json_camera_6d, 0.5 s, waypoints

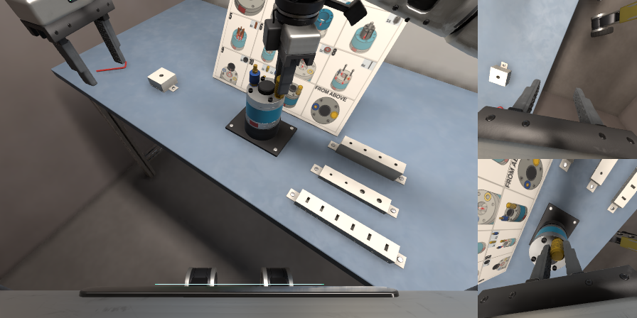R 86 -152 426, -1 54 84, 12 84 -53, 22. L -239 -164 375, 0 54 84, -44 76 -49, 59. Base. Head 0 57. Camera 439, 0 -54 -84
{"right": {"position": [0.086, -0.152, 0.426], "rotation": [0.993, -0.093, 0.071, 0.117, 0.838, -0.533], "gripper": 0.022}, "left": {"position": [-0.239, -0.164, 0.375], "rotation": [0.900, 0.369, -0.233, -0.436, 0.757, -0.486], "gripper": 0.059}, "base": [0.000, 0.000, 0.000], "head": [0.000, 1.000]}

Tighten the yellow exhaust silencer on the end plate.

{"right": {"position": [0.086, -0.152, 0.426], "rotation": [0.998, -0.051, 0.044, 0.067, 0.842, -0.536], "gripper": 0.037}, "left": {"position": [-0.239, -0.164, 0.375], "rotation": [0.900, 0.369, -0.233, -0.436, 0.757, -0.486], "gripper": 0.059}, "base": [0.000, 0.000, 0.000], "head": [0.000, 0.998]}
